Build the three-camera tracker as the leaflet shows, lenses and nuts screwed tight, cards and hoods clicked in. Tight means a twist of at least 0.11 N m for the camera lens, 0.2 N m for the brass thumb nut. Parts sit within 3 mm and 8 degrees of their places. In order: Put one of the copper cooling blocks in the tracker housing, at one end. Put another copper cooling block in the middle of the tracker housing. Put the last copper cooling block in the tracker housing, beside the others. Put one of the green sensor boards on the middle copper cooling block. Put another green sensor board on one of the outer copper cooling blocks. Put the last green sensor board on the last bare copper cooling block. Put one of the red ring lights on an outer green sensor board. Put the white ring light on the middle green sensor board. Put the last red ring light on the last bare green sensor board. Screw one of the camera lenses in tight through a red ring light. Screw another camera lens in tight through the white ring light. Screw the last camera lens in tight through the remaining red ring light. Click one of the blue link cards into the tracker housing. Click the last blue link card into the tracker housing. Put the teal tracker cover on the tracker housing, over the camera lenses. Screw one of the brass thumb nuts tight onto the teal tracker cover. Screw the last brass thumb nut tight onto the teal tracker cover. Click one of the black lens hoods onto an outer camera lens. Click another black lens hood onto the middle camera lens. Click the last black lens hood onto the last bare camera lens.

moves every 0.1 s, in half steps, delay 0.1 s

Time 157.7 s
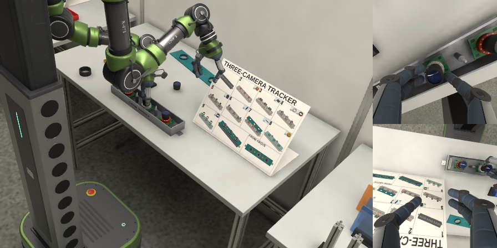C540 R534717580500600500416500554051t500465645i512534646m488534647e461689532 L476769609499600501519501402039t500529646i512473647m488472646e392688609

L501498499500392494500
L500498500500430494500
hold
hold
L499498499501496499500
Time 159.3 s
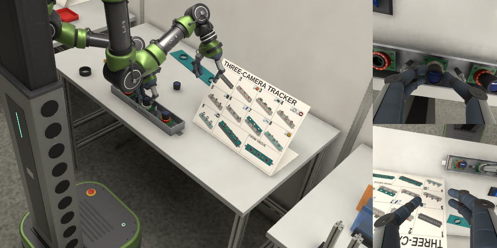C540 R534717580500600500416500554051t500465645i512534646m488534647e461689532 L476769609500600500576500435030t500524646i512477648m488477647e381689607

L499500499500602500500t500489497i500509497m500507498
L497500500500626500500i500509497m500507498
L499500499499640501500
L497500500499646501500
L497500500499650501500
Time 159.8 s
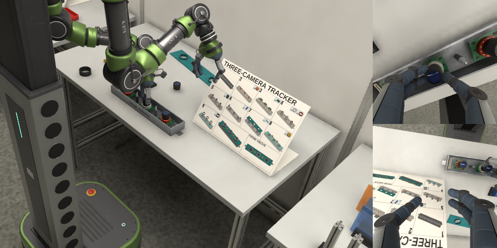C540 R534717580500600500416500554051t500465645i512534646m488534647e461689532 L476769609501600501514501401027t500522645i512479647m488478646e392688609

L497500500500650503500
L497498500500650503500
L497498500500650503500
L497500500503650497500
L497500500506650494500
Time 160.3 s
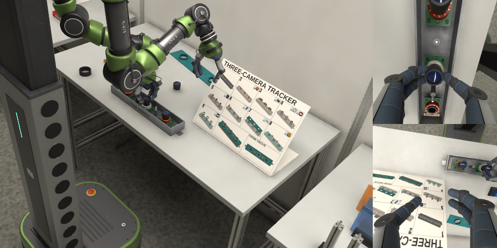C540 R534717580500600500416500554051t500465645i512534646m488534647e461689532 L475769609502600500420501440027t500522645i512479647m488478646e408685610

L497500500504650499500
L499498501503650506500
L501500501504650507500
L501500501506650506500
L500500500504650501500
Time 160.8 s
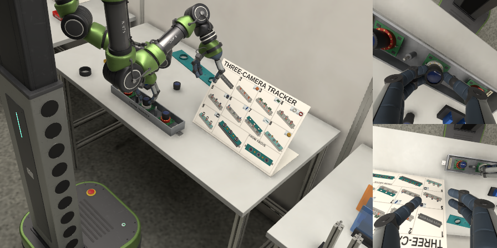C540 R534717580500600500416500554051t500465645i512534646m488534647e461689532 L475769609502600499405502531027t500522645i512479647m488478646e409684606

L500500500503652500500
L500500500503652497500
L500500500503652497500
L500500500503652497500
L500500500503652497500
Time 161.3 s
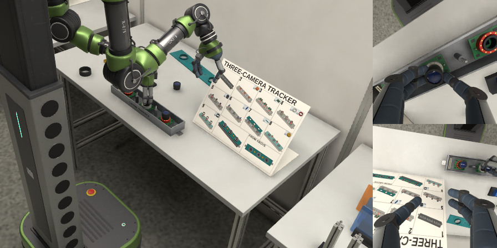C540 R534717580500600500416500554051t500465645i512534646m488534647e461689532 L475769610499600499481501598027t500522645i512479647m488479646e396688604

L500500497500652497500
L500500497500648497500
L499498499500632494500
L500498500500608494500
L500498500500570494500
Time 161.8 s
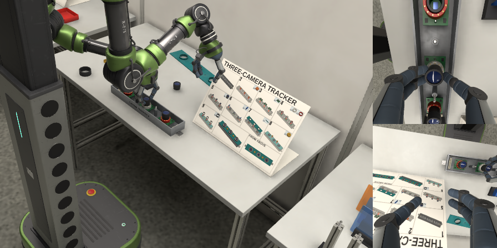C540 R534717580500600500416500554051t500465645i512534646m488534647e461689532 L476769609497600500582502557027t500522645i512479647m488479646e380689607

hold
Lt500492497i500507498m500506498
L499500499500504497500t500493498i500506499m500504499
hold
hold
